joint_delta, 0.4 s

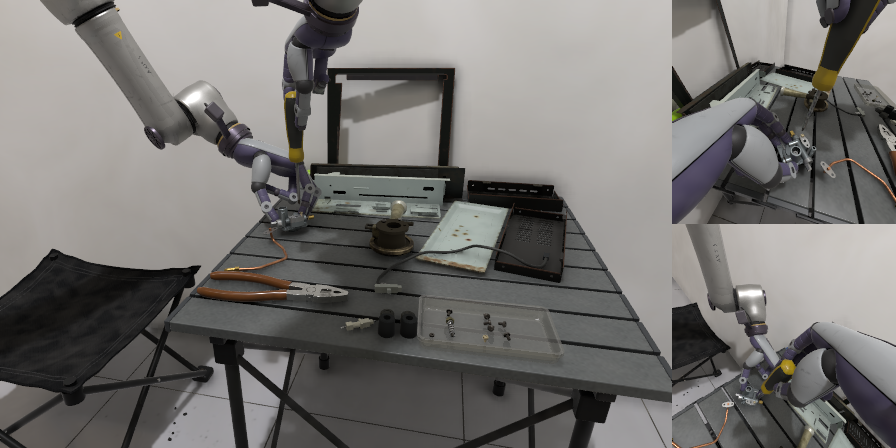R joints -7 67 97 -75 -19 26, 591 17 195, -3 17 -99, 56 82 12, 14, tips 13 36 136, 24 69 138, 5 64 137, -11 28 71. L joints 17 95 62 -112 -35 83, 602 62 23, -30 -55 -78, -88 48 0, 31, tips 16 -29 136, 24 -73 137, 6 -78 137, -11 -28 70. Camera 145 -487 320, 66 63 -40, 69 -72 -1

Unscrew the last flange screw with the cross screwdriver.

R437491521961508240486t504520493i499482493m500496499r500500500 L501506495499502498485t496480494i501505499m499517494r500500500
